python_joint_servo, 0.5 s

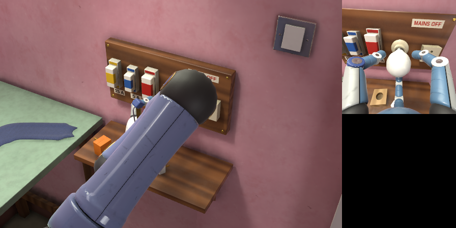R joints 29 53 48 138 6 -92 81, 595 80 1010, 100 -1 -2, -2 -89 -46, 66, tips 0 -41 147, 35 20 146, -36 21 147. Torso joints 531. Camera -210 -335 1672, 72 35 -60, 43 -90 0
arm.servo_j([0.499, 0.917, 0.842, 2.407, 0.106, -1.600, 1.415])
arm.gripper.move(0.066)
arm.move_thumb(0.000, -0.041, 0.147)
arm.move_index(0.035, 0.020, 0.146)
arm.move_middle(-0.036, 0.021, 0.147)
torso.move(0.531)

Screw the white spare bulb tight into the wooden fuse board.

arm.servo_j([0.202, 0.758, 0.567, 2.397, 0.286, -1.588, 0.678])
arm.gripper.move(0.067)
arm.move_thumb(0.000, -0.042, 0.147)
